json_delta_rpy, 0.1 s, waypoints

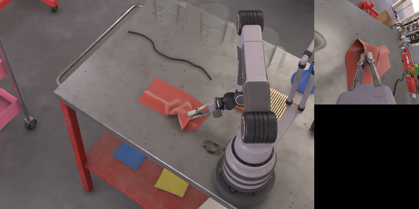R 280 -97 45, 67 52 -53, 60 4 80, 3. Camera -248 838 1656, 34 -46 -82, -81 -59 -1

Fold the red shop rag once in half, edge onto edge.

{"arm": {"position": {"x": -6.9, "y": -2.6, "z": 11.7}, "rotation": {"roll": -5.6, "pitch": 3.8, "yaw": 5.0}, "grip": 0.06}}
